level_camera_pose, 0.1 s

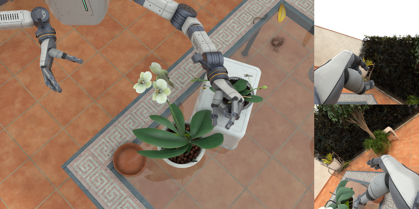R -295 917 451, 81 27 -52, -56 10 -82, 96, tips 15 -12 123, 21 106 124, 4 106 125, -13 107 122, -28 104 102. L 190 861 263, -27 28 -92, -70 60 39, 17, tips 15 -24 124, 15 -69 125, 6 -44 74, -10 -40 66, -21 -39 59. Camera 1379, 0 94 35, 100 0 0
R426729363581527448444510418096t500500500i500500500m500500500r500500500l500500500 L548715316473528408430560539017t500500500i500500500m500500500r500500500l500500500

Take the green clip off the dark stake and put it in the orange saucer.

L547723309470540414429551549017
